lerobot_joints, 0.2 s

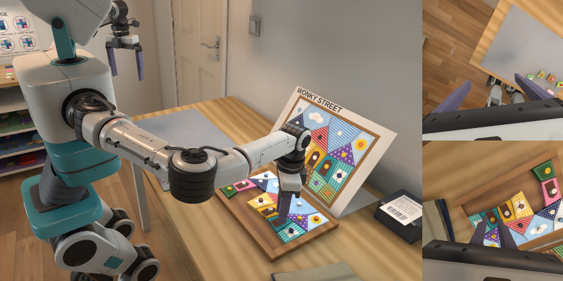R joints 80 78 -84 84 -92 85 -132, 431 -532 832, 0 0 -100, 67 74 -1, 30. L joints 117 66 -84 121 -64 109 -89, 332 280 1045, 0 0 -100, 50 -87 0, 128. Torso joints 305. Base. Camera -94 -908 1451, 50 69 -52, 81 -59 0
{"right_j1.pos": 79.7, "right_j2.pos": 78.1, "right_j3.pos": -84.5, "right_j4.pos": 83.8, "right_j5.pos": -91.9, "right_j6.pos": 85.5, "right_j7.pos": -132.4, "right_grip.pos": 24, "left_j1.pos": 116.6, "left_j2.pos": 65.6, "left_j3.pos": -84.0, "left_j4.pos": 121.4, "left_j5.pos": -63.9, "left_j6.pos": 109.4, "left_j7.pos": -89.0, "left_grip.pos": 100, "t1.pos": 304.6, "forward.pos": 0.0, "left.pos": 0.0, "turn_left.pos": 0.0}

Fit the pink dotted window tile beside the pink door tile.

{"right_j1.pos": 80.6, "right_j2.pos": 79.0, "right_j3.pos": -83.6, "right_j4.pos": 87.1, "right_j5.pos": -91.9, "right_j6.pos": 87.4, "right_j7.pos": -130.0, "right_grip.pos": 24, "left_j1.pos": 116.6, "left_j2.pos": 65.6, "left_j3.pos": -84.0, "left_j4.pos": 121.4, "left_j5.pos": -63.9, "left_j6.pos": 109.4, "left_j7.pos": -89.0, "left_grip.pos": 100, "t1.pos": 304.5, "forward.pos": 0.0, "left.pos": 0.0, "turn_left.pos": 0.0}
